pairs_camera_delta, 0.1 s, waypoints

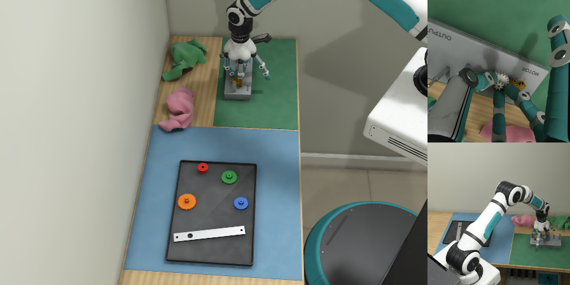R 90 -243 1795, 3 63 78, -59 64 -50, 17, tips 0 -17 147, 94 -30 143, 10 14 147, -9 13 147, -98 -32 141. Camera 1307, -3 -63 -78

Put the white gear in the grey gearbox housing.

position x=+0 y=+0 z=+0 rotation rx=+0.1 ry=+0.0 rz=+0.0 grip=+1 thumb thumb_x=+0 thumb_y=-3 thumb_z=-1 index index_x=+17 index_y=-6 index_z=-13 middle middle_x=+2 middle_y=+2 middle_z=-1 ring ring_x=-3 ring_y=+3 ring_z=-1 little little_x=-14 little_y=-4 little_z=-12
